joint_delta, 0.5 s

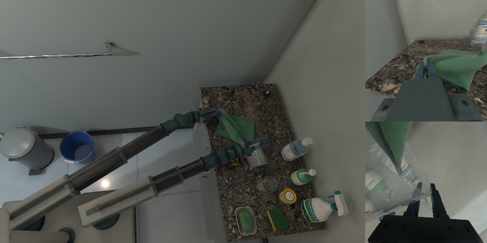R joints 72 111 107 -149 -12 -168, 288 -989 1028, 20 -96 18, 69 27 68, 21. L joints -61 228 220 47 -19 -48, 518 -800 933, 25 -94 -22, -97 -26 1, 9. Torso joints 498. Camera -75 -443 2075, 43 -12 -90, -11 -99 7

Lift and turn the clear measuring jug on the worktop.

R510498498476499515479 L500500500490506509495
